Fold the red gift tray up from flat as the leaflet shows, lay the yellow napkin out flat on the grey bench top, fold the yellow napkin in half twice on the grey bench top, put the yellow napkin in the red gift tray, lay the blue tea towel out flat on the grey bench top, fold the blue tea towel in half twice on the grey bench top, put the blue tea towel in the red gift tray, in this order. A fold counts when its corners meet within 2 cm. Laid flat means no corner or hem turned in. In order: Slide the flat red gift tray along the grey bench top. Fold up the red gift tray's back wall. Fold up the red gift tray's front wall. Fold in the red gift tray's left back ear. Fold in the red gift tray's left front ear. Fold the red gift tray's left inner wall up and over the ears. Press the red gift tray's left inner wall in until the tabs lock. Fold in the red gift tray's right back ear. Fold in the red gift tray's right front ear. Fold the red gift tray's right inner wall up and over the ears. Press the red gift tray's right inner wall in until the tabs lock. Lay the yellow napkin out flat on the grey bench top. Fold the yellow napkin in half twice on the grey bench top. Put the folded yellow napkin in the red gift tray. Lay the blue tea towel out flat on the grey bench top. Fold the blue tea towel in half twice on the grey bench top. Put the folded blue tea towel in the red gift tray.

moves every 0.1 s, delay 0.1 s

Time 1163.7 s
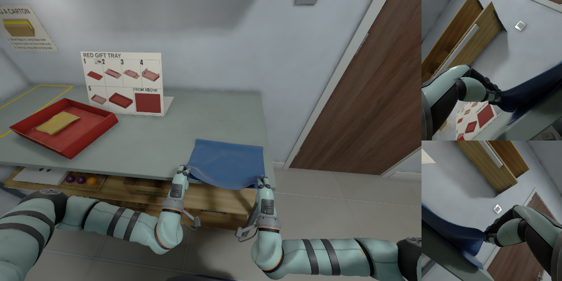C547 R540620314514545588506411545000t510537604i518539605m504539604e605599255 L481618325512549586492587451000t513466606i520458605m503460606e403591282 E508536

R502480509495500501500 L501479509495500501500
R502481511495500500500 L502480509495500501500e499484510
R502480512495500500500 L503481509495500501500
R503481512494500501500 L503482510495500501500
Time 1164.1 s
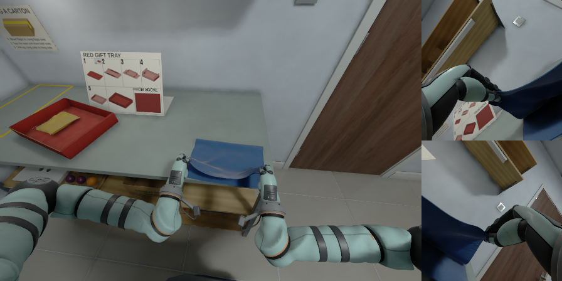C547 R541612319513552584506415552000t510537604i518539605m504539604e607592259 L481610330511556582491583445000t513465606i520458605m503460606e402584285 E508536

R503482512494500501500 L503482512495500500500
R502482513495500501500 L502482513495499500500e501483509
R502482513495500501500 L502483513495500501500
R503482513495500501500e503483510 L502482512495500501500
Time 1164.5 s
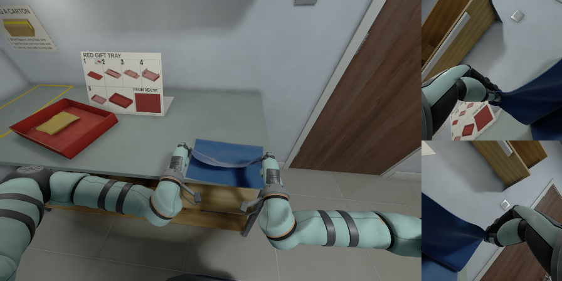C547 R542605325512560579507420559000t510537604i518539605m504539604e609586262 L483604336511563577490578438000t513465606i520458605m503460606e402577289 E508536

R503483513494500501500 L502482512495500501500
R502483514494500500500 L503482513495500501500
R502483514495500501500 L503483513495500500500
R503483514495500501500 L502484513495500500500
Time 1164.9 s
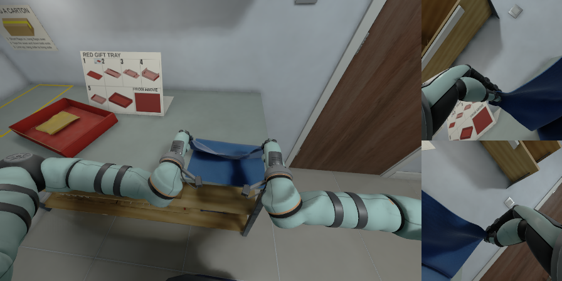C547 R543599330512566574508425566000t510537604i518540605m504539604e610580265 L484597341510568573490573433000t513465606i520458605m503460606e402572291 E508536

R503484515494500501500e501480508 L503485514495500501500e503481507
R503486516494500501500 L503486515495500501500
R503487517495500500500 L503486516495500501500
R503487518495500500500 L503487516495500501500
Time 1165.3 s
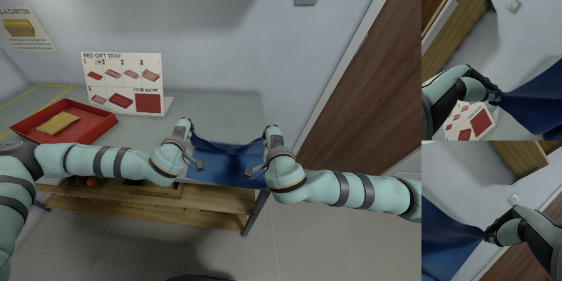C547 R545593339511573567509432573000t510537604i518540605m504539604e610572269 L485592349509574566489567427000t513465606i520458605m503460606e403564295 E508536

R503487518495500501500 L503487517495500500500
R503488517495500501500e497483508 L502487518495500500500
R503488517495500501500 L502487517495500501500e506483506
R503488517494500501500 L502487516495500501500
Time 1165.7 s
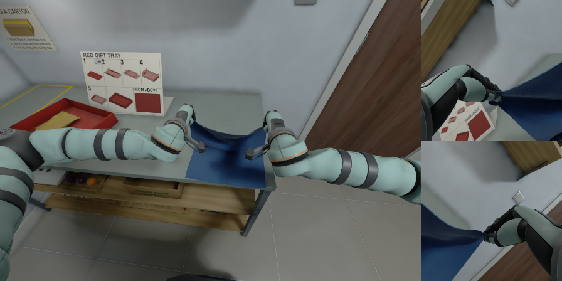C547 R546589347510578561510438578000t510538604i518540605m504539604e609564272 L486587356508579560488561421000t513465606i520458605m503460606e406557297 E508536

R503487517494500501500 L502488516495500501500
R503488517495500501500 L503490517495500500500
R503489518495500501500 L503490518495500500500
R503490519495500500500 L503491517495500501500
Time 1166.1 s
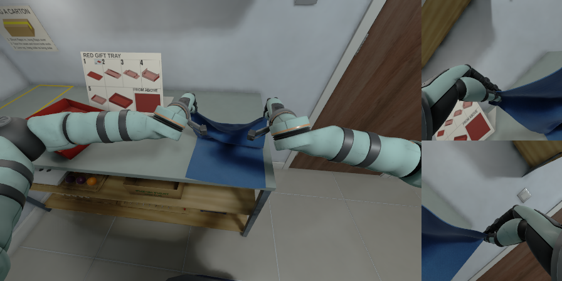C547 R547584355509584554511445583000t511538604i518540605m504539604e607559274 L487584365508584553488554417000t513465606i520458605m503460606e408553299 E508536

R503491519495500500500 L503491517496500501500
R503493519495500501500e492489507 L503492518496500501500
R503494519496500501500 L503494519496500500500
R503494518496500501500 L503495519496500500500
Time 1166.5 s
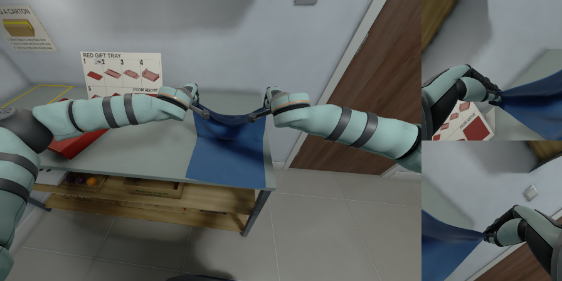C547 R549582364508588547511452587000t511538604i518540605m504539604e604555277 L489581373506588547487548413000t513465606i520458605m503460606e413550301 E508536

R504495519495500501500 L503495519495500501500e514492506
R504495520495500501500 L503495519495500501500
R503496520496500500500 L502495519496500500500
R503495519496500500500 L503495519496500500500
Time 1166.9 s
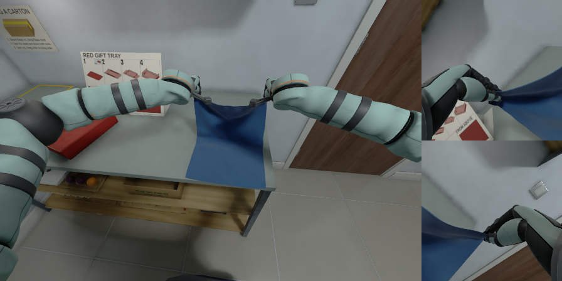C547 R550581373507591541512459590000t511538604i518540605m504539604e599552281 L490580382506591540487541410000t513465606i520458605m503460606e419547303 E508536

R503496515497500501500 L502495515497500500500
R502497510498500501500 L501496510498500500500
R501497504499500500500 L501497504
hold
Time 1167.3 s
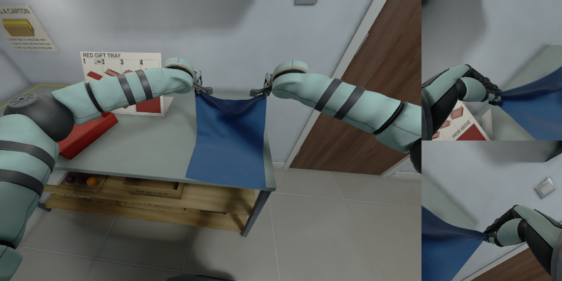C547 R551580378506593537512463592000t511538604i518540605m504539604e595551283 L491579387505593537486537408000t513465606i520458605m503460606e423546305 E508536

hold
hold
R500499499
hold
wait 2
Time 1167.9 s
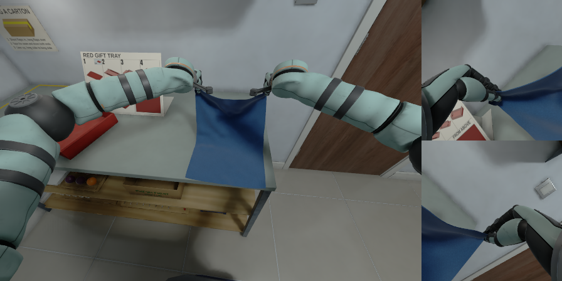C547 R551580378506593537512463592000t511538604i518540605m504539604e595551283 L491579387505593537486537408000t513465606i520458605m503460606e423546305 E508536

R500499501 L500499501
R501499504 L501499503
R502499507 L501499506
R503498509 L501499508
R503498510 L501499509
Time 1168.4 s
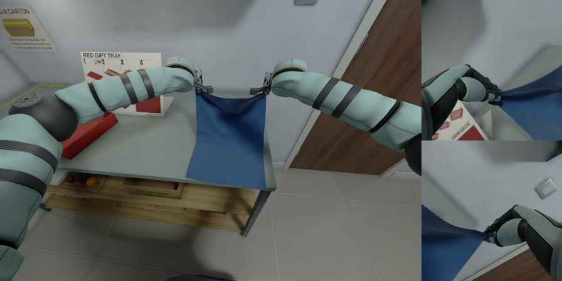C547 R552581381506593537512463592000t511538604i518540605m504539604e593551284 L491580390505593537486537408000t513465606i520458605m503460606e425547305 E508536

R503499510 L500498509
R503499509 L501498508
R502499509 L501499508
R502499510 L501499508
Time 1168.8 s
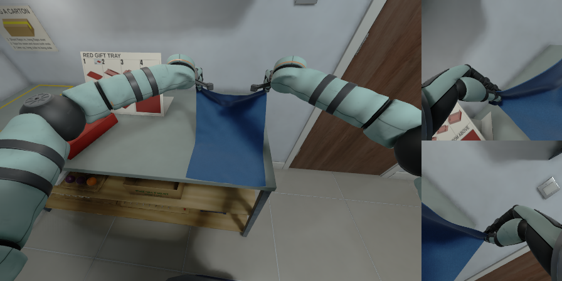C547 R553581386506593537512463592000t511538604i518540605m504539604e590551285 L492580394505593537486537408000t513465606i520458605m503460606e428547306 E508536

R502499509 L502499508
R501499507 L501499507
R501498505 L501499504
L500499501
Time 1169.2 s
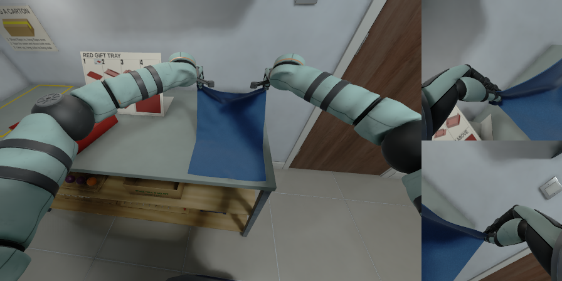C547 R554581391506593537512463592000t511538604i518540605m504539604e585551287 L492580398505593537486537408000t513465606i520458605m503460606e432548307 E508536

hold
hold
hold
L500498499
hold
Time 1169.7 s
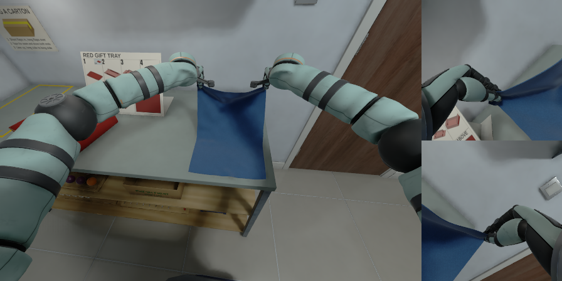C547 R554581391506593537512463592000t511538604i518540605m504539604e585551287 L492580399505593537486537408000t513465606i520458605m503460606e433548307 E508536

R501499498
hold
hold
hold
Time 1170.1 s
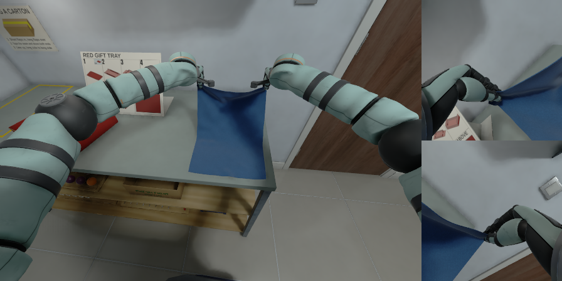C547 R554581391506593537512463592000t511538604i518540605m504539604e585551287 L492580399505593537486537408000t513465606i520458605m503460606e433548307 E508536

hold
R500498497 L500499497
R501499494 L499499494
R502500490e507499498 L498500490
R502501485501500500500 L498501486501500500500e491499499
R504501482502500499500 L499502482502500500500
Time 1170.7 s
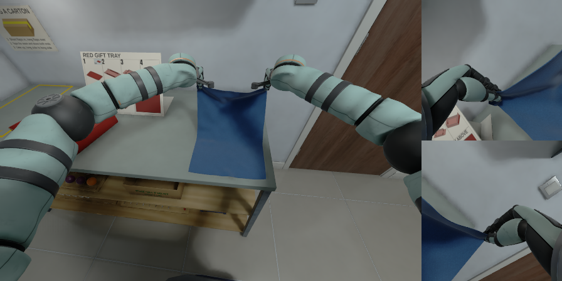C547 R555582388507593537512462592000t511538604i518540605m504539604e590551285 L492581396505593537486538408000t513465606i520458605m503460606e429547306 E508536

R504502481 L498502481
R503503481501500500500 L498503481501500500500
R502503482501500500500 L498504482502500500500
R501504482501500500500 L498504483
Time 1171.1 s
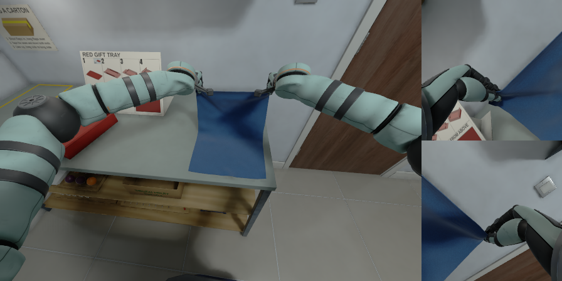C547 R556583380507591540512460591000t511538604i518540605m504539604e597553281 L491582388505591540486541410000t513465606i520458605m503460606e423548305 E508536

R500504482501500500500 L498504483501500500500
R499505482501500500500 L497505483501500500500
R499506482502500500500 L497506483502500500500
R500507483502500499500e508504494 L497506484502500500500
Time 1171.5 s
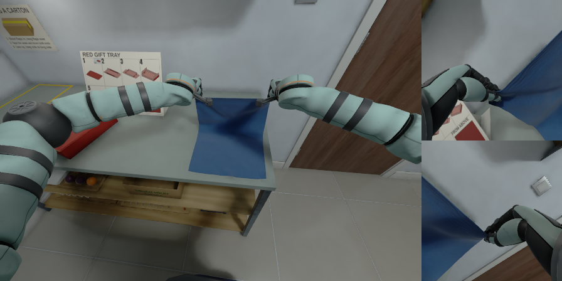C547 R555585374507591542512458590000t511538604i518540605m504539604e601554279 L491585382506591542487542410000t513465606i520458605m503460606e419550303 E508536

R500506483 L497506484502500500500
R500506482501500500500 L497506483
R499507483502500500500 L497507483501500500500
R499508484 L497507484502500500500e494504497
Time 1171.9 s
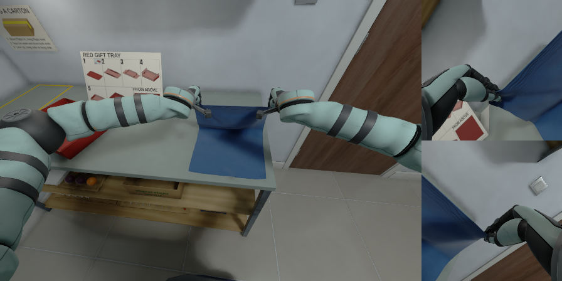C547 R555588367507589544511455589000t511538604i518540605m504539604e606557276 L490588375506589545487545412000t513465606i520458605m503460606e415553302 E508536

R499508484501501499500 L496508485
R499509484502501499500 L496509485501500500500
R498510485502500500500 L497510485502500500500
R498511485502500500500 L497510486502500500500
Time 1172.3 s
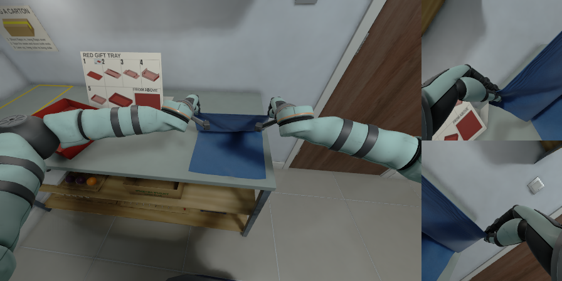C547 R554593360508588547512452587000t511538604i518540605m504539604e609561273 L489593368507588547487548413000t513465606i520458605m503460606e411556300 E508536

R499511485 L497510486502500500500
R499511485501500499500 L498510485
R500511485502500499500e503507496 L498511485501500500500
R500510486 L497511486502500500500
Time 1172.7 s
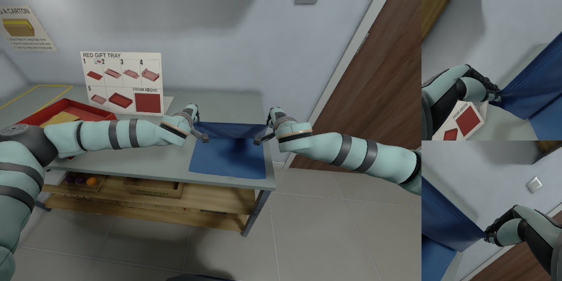C547 R553598354508586550511450586000t511538604i518540605m504539604e611565270 L488598362507587549487550414000t513465606i520458605m503460606e409561298 E508536

R500511486501500500500 L497511487502499500500e498508497
R499511486502500499500 L497511487502499500500
R499511486 L497511486502500500500
R499512487502500499500 L497511486
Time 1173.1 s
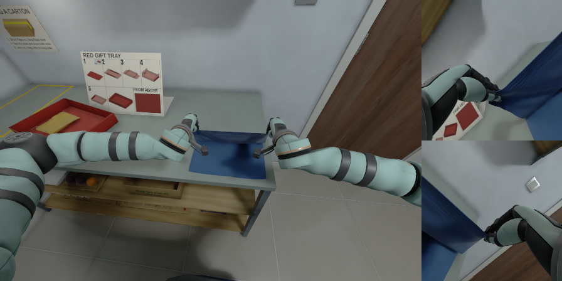C547 R552604348508585552511447584000t511538604i518540605m504539604e612570268 L487603356508585552488553416000t513465606i520458605m503460606e407565297 E508536

R499512487 L497511487502500500500
R499512487502501500500 L498511487
R499512486502501500500 L498512487502500500500
R500513486502500499500 L497512487503500501500
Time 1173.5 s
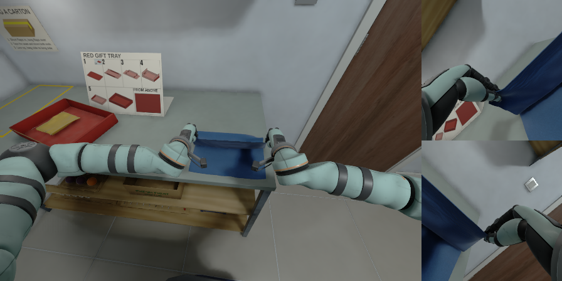C547 R551609342509583554511445583000t511538604i518540605m504539604e612575265 L486608351508584554488555417000t513465606i520458605m503460606e406570294 E508536

R500513486502500499500 L497513487503500501500e500510497
R500513487503500499500e501509495 L498513487502500500500
R499514487 L498513488502500500500
R499514487502500500500 L497513488502500500500
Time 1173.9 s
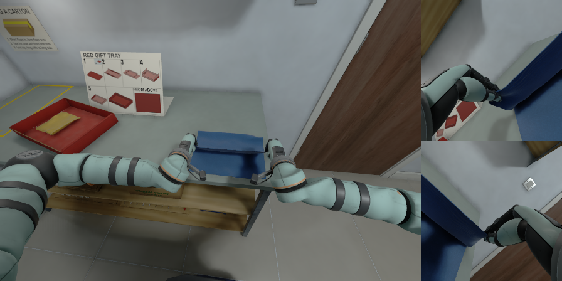C547 R551614338509582557511442581000t511538604i518540605m504539604e613578263 L486613346508582557488557419000t513465606i520458605m503460606e405573293 E508536

R499514487502500499500 L497513487503500500500
R499512488502500499500 L498512488
R499509490502500499500 L498509491502499500500
R500507492 L498507493
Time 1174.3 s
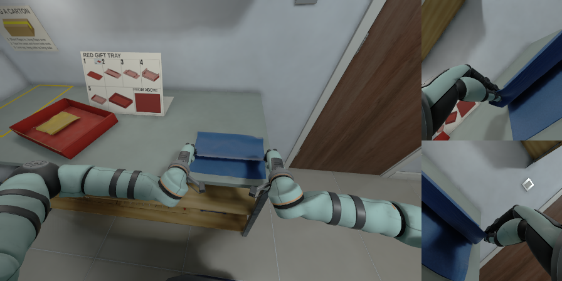C547 R550621332509580560510440579000t511538604i518540605m504539604e612585259 L485620340509580560488560421000t513465606i520459605m503460606e405580290 E508536

R501504496501500500500
hold
L499499499
hold
